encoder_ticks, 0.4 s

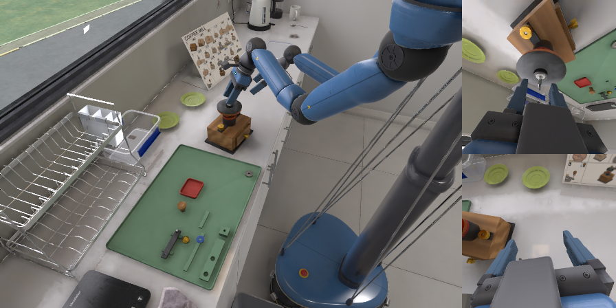R joints 6 8 95 19 -67 -29, 621 -206 1002, 61 24 -75, 36 -93 0, 94. L joints -29 32 76 -26 -100 -112, 620 23 1064, 32 32 -89, -71 70 0, 44. Torso joints 822. Base. Camera 91 845 1737, 37 -59 -71, -84 -54 1
2117,2141,3133,2264,1288,1722,94,1715,2414,2915,1752,916,777,44,822,0,0,2048

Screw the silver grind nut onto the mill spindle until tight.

2116,2141,3133,2263,1288,1723,94,1754,2379,3034,1758,819,768,46,822,0,0,2048
